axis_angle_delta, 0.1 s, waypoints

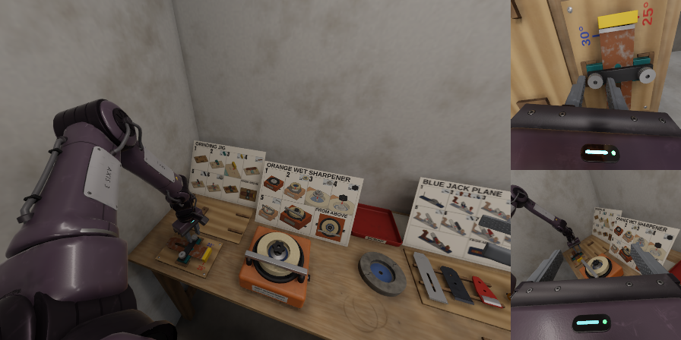R 474 -190 468, 28 94 -19, 92 -32 -24, 110. L 395 505 53, 0 0 -100, -100 1 0, 33. Base. Camera 132 45 723, 70 42 -58, 51 -86 0

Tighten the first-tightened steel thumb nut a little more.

right position: -0.1 0.0 0.0; rotation: 0.23 -0.97 0.00 0.1
left position: -3.3 -0.7 0.7; rotation: -0.01 0.00 1.00 9.1
base: 0.0 0.0 0.0
